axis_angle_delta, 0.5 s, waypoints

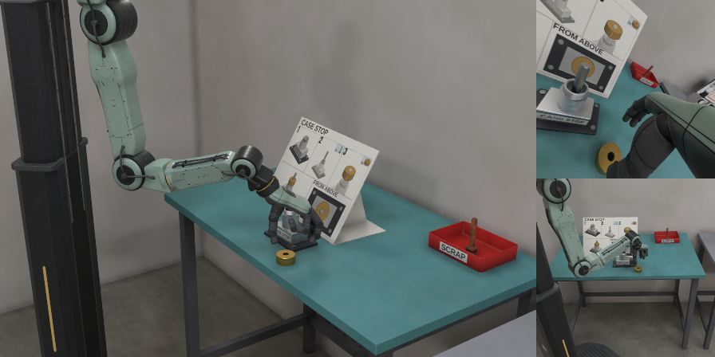R 566 -34 73, 0 0 -100, 97 25 0, 83, tips 19 5 149, 31 107 150, 8 108 150, -13 48 80. Base. Camera 745 -1777 907, -13 93 -35, 99 14 -1

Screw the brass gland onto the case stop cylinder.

position: -1.8 -0.7 0.0; gripper: 8.3; thumb: 0.0 0.0 0.0; index: 0.0 -0.1 0.0; middle: 0.0 0.0 0.0; ring: 0.0 0.0 0.0
base: 0.0 0.0 0.0
